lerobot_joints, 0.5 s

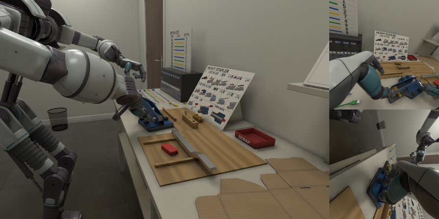R joints 94 76 -100 119 127 -21 -127, 591 -238 61, 67 27 -69, -36 93 1, 11, tips 22 36 154, 23 79 155, 9 54 93. L joints 92 69 -90 142 22 -47 121, 545 83 191, 11 -69 -71, -99 -16 0, 34, tips 21 -20 153, 21 -95 154, 9 -55 93. Torso joints 468. Camera 534 -1143 385, 14 95 -30, 99 -14 0
{"right_j1.pos": 93.7, "right_j2.pos": 76.4, "right_j3.pos": -99.6, "right_j4.pos": 118.7, "right_j5.pos": 127.2, "right_j6.pos": -21.1, "right_j7.pos": -126.6, "right_grip.pos": 9, "right_thumb_x.pos": 21.6, "right_thumb_y.pos": 35.9, "right_thumb_z.pos": 153.6, "right_index_x.pos": 23.4, "right_index_y.pos": 79.4, "right_index_z.pos": 154.8, "right_middle_x.pos": 8.9, "right_middle_y.pos": 54.5, "right_middle_z.pos": 92.7, "left_j1.pos": 92.4, "left_j2.pos": 68.9, "left_j3.pos": -90.1, "left_j4.pos": 142.4, "left_j5.pos": 21.6, "left_j6.pos": -47.3, "left_j7.pos": 121.3, "left_grip.pos": 29, "left_thumb_x.pos": 21.1, "left_thumb_y.pos": -20.3, "left_thumb_z.pos": 153.3, "left_index_x.pos": 21.4, "left_index_y.pos": -95.3, "left_index_z.pos": 154.5, "left_middle_x.pos": 8.7, "left_middle_y.pos": -54.6, "left_middle_z.pos": 93.1, "t1.pos": 467.5}

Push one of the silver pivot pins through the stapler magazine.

{"right_j1.pos": 95.2, "right_j2.pos": 76.4, "right_j3.pos": -101.0, "right_j4.pos": 118.7, "right_j5.pos": 127.7, "right_j6.pos": -20.9, "right_j7.pos": -126.9, "right_grip.pos": 3, "right_thumb_x.pos": 21.6, "right_thumb_y.pos": 41.9, "right_thumb_z.pos": 153.6, "right_index_x.pos": 24.4, "right_index_y.pos": 75.4, "right_index_z.pos": 154.8, "right_middle_x.pos": 8.8, "right_middle_y.pos": 54.5, "right_middle_z.pos": 92.8, "left_j1.pos": 92.6, "left_j2.pos": 69.0, "left_j3.pos": -90.0, "left_j4.pos": 142.4, "left_j5.pos": 21.7, "left_j6.pos": -47.3, "left_j7.pos": 121.2, "left_grip.pos": 29, "left_thumb_x.pos": 21.2, "left_thumb_y.pos": -20.0, "left_thumb_z.pos": 153.3, "left_index_x.pos": 20.8, "left_index_y.pos": -95.8, "left_index_z.pos": 154.4, "left_middle_x.pos": 8.6, "left_middle_y.pos": -54.5, "left_middle_z.pos": 93.1, "t1.pos": 466.7}
